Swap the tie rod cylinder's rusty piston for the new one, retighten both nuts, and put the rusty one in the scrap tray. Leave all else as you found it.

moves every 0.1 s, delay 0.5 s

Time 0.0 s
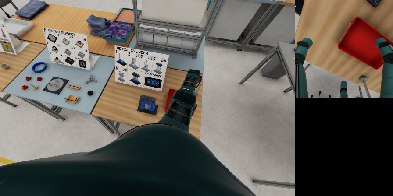C560 R557695344500600500521500598148t500416653i573542653m427542653e533613307

hold
R500500501500495500500t500506500i495497500m505497500
R499500504500488500500t500512500i490494500m510494500
R499500505500483500500t500511500i490494500m510494500
R499499506500481500500t500509500i491495500m509495500
R499500506500481500500t500506500i491495500m509495500
R499500506500482500500t500505500i491495500m509495500
R499500505500482500500t500505500i491495500m509495500
R499500505500482499500t500507500i491495500m509495500
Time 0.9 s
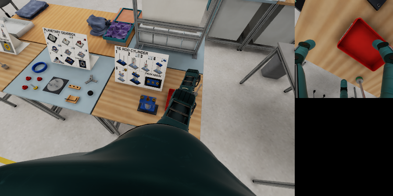C560 R557695345500600501506499600131t500426653i564537653m436537653e531613308

R499500505500482499500t500508500i497498500m503498500
R499500506500482500500t500508500i496498500m504498500
R498499505500482500500t500508500
R496498503500482500500t500506500i485491499m515491499
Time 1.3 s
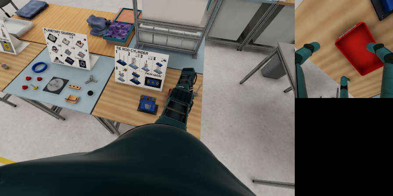C560 R556694347499600500481500598113t500433653i555532653m445532653e529613309

R494497501501483500500t500498500i499499500m501499500
R494496500501483500500t500501500
R494497500500483499500i506503500m494503500
R495497502500483499500
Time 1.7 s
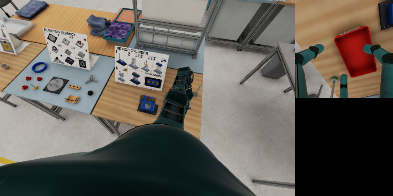C560 R556694350499600500455500589098t500442653i549528653m451528653e526616308

R494497502500483500500
R494496501500483500500
R491493501500483500500
R487488500500482500500
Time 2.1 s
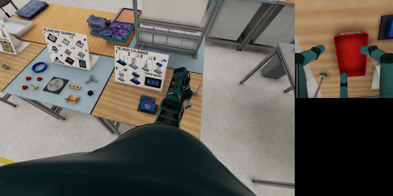C560 R554693350499600501433499575090t500444653i545526653m455526653e521623303

R484485499500482500500
R483484498500483500500
R484484498500483500500
R484485499500483500500
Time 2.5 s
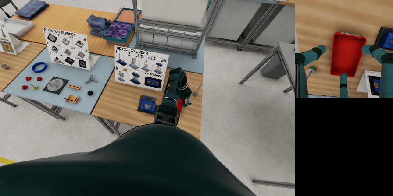C560 R551691351500600500415500552091t500446653i547527653m453527653e516629297

R483485499500483500500
R483484500500482500500
R483484499500482501500
R483484499500483501500
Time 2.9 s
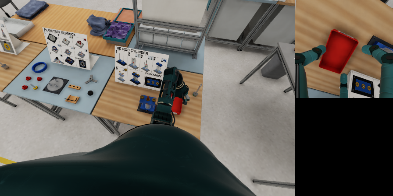C560 R544684350500600500404500528091t500446653i547527653m453527653e512634292

R488489499500488500500
R495495500
hold
hold
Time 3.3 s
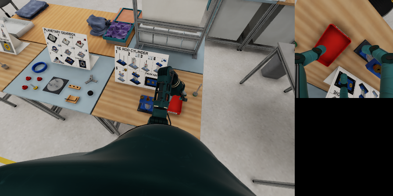C560 R536677350500600500400500501091t500446653i547527653m453527653e508637288

R501499500500500500500
R500494500e500494500
R500487500e500486500
R500482500e500481500
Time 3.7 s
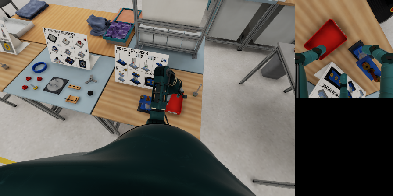C560 R533674350500600500400500490091t500446653i547527653m453527653e507638286

R500484499e500483500
R500491499e500490500
hold
hold
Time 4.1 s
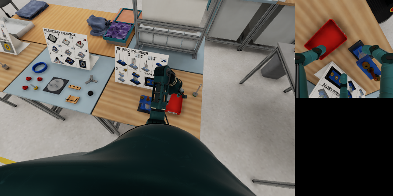C560 R533673350500600500400500490091t500446653i547527653m453527653e507639286

hold
hold
R489501501t500503500i497498500m503498500
R478502501t500509500i492496500m508496500
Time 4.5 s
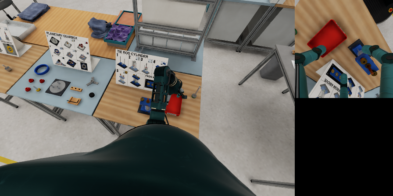C560 R533674350500600500400500490091t500446653i547527653m453527653e507638286

R473504501t500512500i490494500m510494500
R474504501t500512500i490494500m510494500
R474505501t500513500i489494500m511494500
R474505501t500505499i495497499m505497499
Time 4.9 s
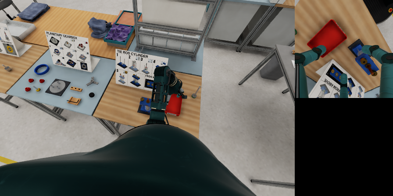C560 R532674350500600500400500490091t500447653i546527653m454527653e506638286

R474504501t500518495i479488493m521488493
R475503501t500502500i497498500m503498500
R485502501t500510498i488493497m512493497
R495501501t500494502i506504503m494504503
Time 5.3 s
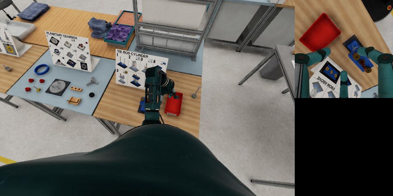C560 R522676350500600500400500490067t500459653i537521653m463521653e503639286

hold
hold
hold
hold
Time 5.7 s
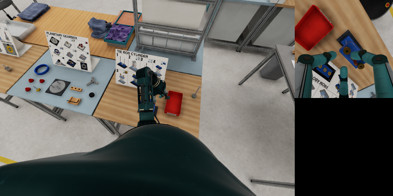C560 R511677351500600500400500490041t500471651i524514651m476514651e498639286

R489500502500496500500t500505500i496498500m504498500
R479500503500493500500
R475500504500492500500
R476500505500492500500t500503499i495497499m505497499
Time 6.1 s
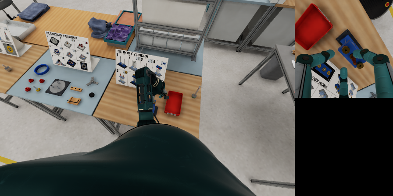C560 R511678351500600500400500490049t500467652i528516652m472516652e497639286

R476500505500492500500t500510496i486492494m514492494
R476500505500492500500t500502499i497498499m503498499
R476501505500492501500t500507498i492495497m508495497
R477501505500492501500t500495502i507504503m493504503
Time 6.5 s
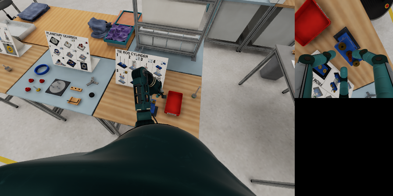C560 R505678352500600500401500484042t500471652i526515652m474515652e496639286

R485505503
R495510501500500500500t500495502i507504503m493504503
R499513500
R500513500500502500500
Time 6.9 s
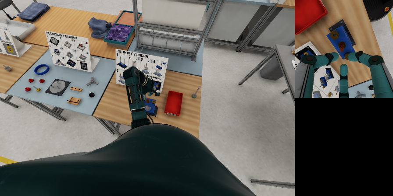C560 R493678354500600500405500470026t500477650i518510650m482510650e491637287

R500512499
R500510500500501500500
R499506500500501500500
R500502500
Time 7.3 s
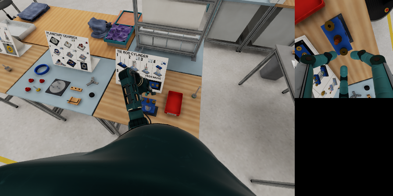C560 R489681355500600500406500467037t500473652i523513652m477513652e489637287

hold
hold
hold
R499505500500501500500
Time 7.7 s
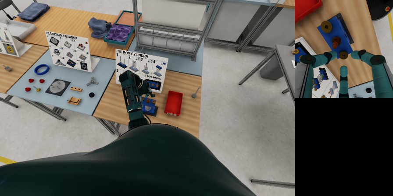C560 R489686355500600500405500469038t500473652i523514653m477514653e489637286

R499509501500503500500
R499511501500503500500
R499511501500503500500
R499511501500503500500
R500510501500503500500
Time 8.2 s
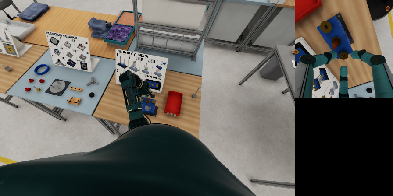C560 R489686355500600500405500470038t500473652i523514653m477514653e489637286

R500507500
R500502500
hold
hold
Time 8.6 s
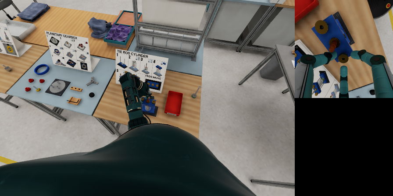C560 R488691355500600500403500475038t500473652i523514653m477514653e489637287

R500501500501502500500t500502500i497499500m503499500
R500502501501504500500t500507500i493496500m507496500
Rt500511500i490494500m510494500
Rt500504500i498499499m502499499
Rt500509496i487493493m513493493
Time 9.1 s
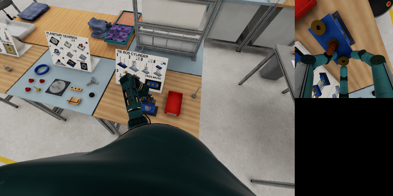C560 R488693355500600500403500476038t500473652i523514653m477514653e489637288

Rt500522487i472484480m527484480
Rt500533478i460477465m539478466
Rt500528482i465480472m534481473
Rt500523486i471483478m529483479
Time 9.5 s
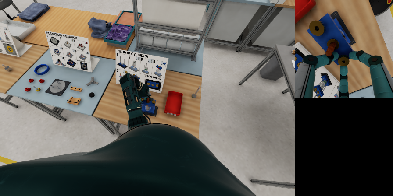C560 R488694356500600500402500479024t500480653i517510653m483510653e488636288

Rt500523487
R500498500
R500497500
hold
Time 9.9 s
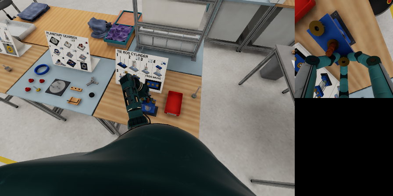C560 R488694355500600500402500479019t500482651i515509651m485508651e488636288

Rt500525485i469482476m531482477
R500497500500500500500t500528482i465480471m534480472
Rt500531479i462478466m537479467
R500497500500494500500t500532478i461477464m538478465
R500497500500484500500
R500497500500476500500
R500497500500474500500
R500497500501474500500
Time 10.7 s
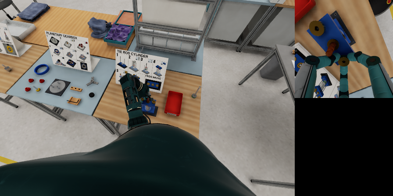C560 R488694355500600500402500479019t500482651i515509651m485509651e488636288

R500497500501474500500
R500497500501473500500
R500497500500473500500
R500497500500474500500
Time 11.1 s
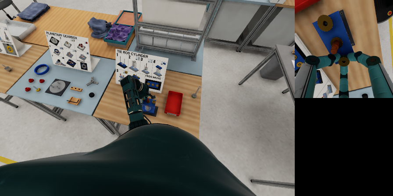C560 R488694355500600499413499451018t500482651i515509651m485508651e490639283

R500497500501474501500
R500497500501474501500
R500497500500474500500
R500497500500480500500
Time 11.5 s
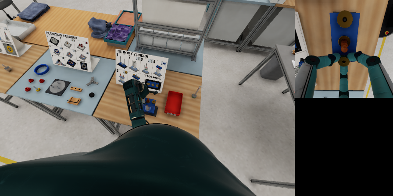C560 R488694355500600499439500421018t500482651i515509651m485508651e493642278

R500497500501490500500
hold
hold
hold
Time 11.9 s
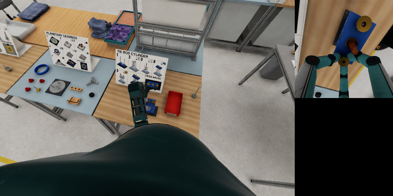C560 R488694355500600499469499405018t500482650i515509651m485508651e495644274

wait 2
Rt500525484i468481475m531482476
Rt500509496i488493494m512493494
Rt500499500i500500501m500500501
Rt500499500i501500500m499500500
Rt500498499i501500499m499501499
Rt500498500i500500499m499501499
Rt500498500i500500499
